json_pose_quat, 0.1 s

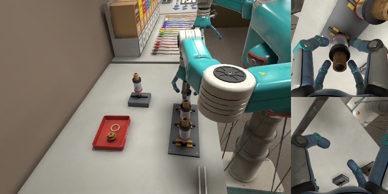R 323 -236 189, 0 0 -100, 4 100 0, 48, tips 0 -31 111, 97 0 108, 0 31 111, -95 0 110. L 397 107 116, 0 0 -100, 22 97 0, 55, tips 0 34 123, 34 0 123, 0 -35 123, -34 0 123. Base. Camera 425 689 564, 19 -76 -63, -98 -16 -10
{"right": {"position": [0.323, -0.236, 0.189], "rotation": [0.001, 0.018, 1.000, -0.001], "gripper": 0.048, "thumb": [0.000, -0.031, 0.111], "index": [0.097, 0.000, 0.108], "middle": [0.000, 0.031, 0.111], "ring": [-0.095, 0.000, 0.110]}, "left": {"position": [0.397, 0.107, 0.116], "rotation": [0.002, -0.113, -0.994, 0.000], "gripper": 0.055, "thumb": [0.000, 0.034, 0.123], "index": [0.034, 0.000, 0.123], "middle": [0.000, -0.035, 0.123], "ring": [-0.034, 0.000, 0.123]}, "base": [0.000, 0.000, 0.000]}

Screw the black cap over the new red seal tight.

{"right": {"position": [0.323, -0.235, 0.189], "ring": [-0.097, 0.000, 0.108]}, "left": {"rotation": [0.002, -0.114, -0.993, 0.000], "gripper": 0.045, "thumb": [0.000, 0.027, 0.123], "index": [0.026, 0.000, 0.123], "middle": [0.000, -0.027, 0.123], "ring": [-0.027, 0.000, 0.123]}}
